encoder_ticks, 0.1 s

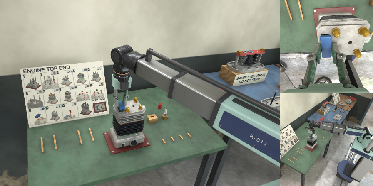R joints -26 93 142 142 0 -93 25, 719 321 237, 0 0 -100, 1 -100 0, 24. Torso joints 698. Base. Camera -109 606 850, 77 -35 -54, -36 -93 8
1756,3104,142,142,2049,990,2336,24,698,0,0,2048

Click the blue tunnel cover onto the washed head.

1756,3101,141,141,2051,994,2336,12,698,0,0,2048
